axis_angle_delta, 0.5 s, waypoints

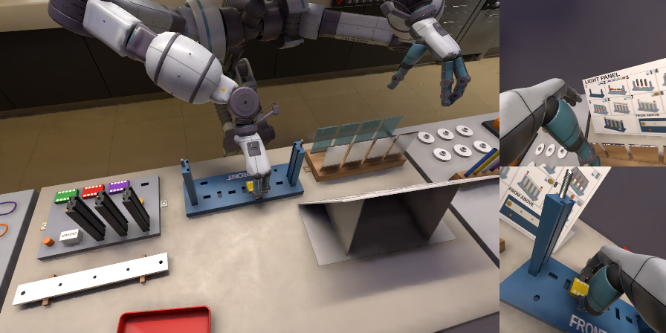R 737 -242 27, 3 0 -100, 98 -19 3, 32, tips 20 31 153, 30 83 155, 6 84 154. L 789 201 282, 23 -8 -97, -95 -24 -20, 119, tips 21 14 152, 30 -130 154, 6 -130 154. Camera 1136 -459 669, -57 27 -78, 40 91 2

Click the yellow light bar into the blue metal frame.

right position: 0.0 -0.1 -1.7; gripper: 1.7; thumb: 0.3 2.9 -0.9; index: -0.1 -2.0 -0.6; middle: -0.1 -0.8 -0.3
left position: 0.0 0.0 0.0
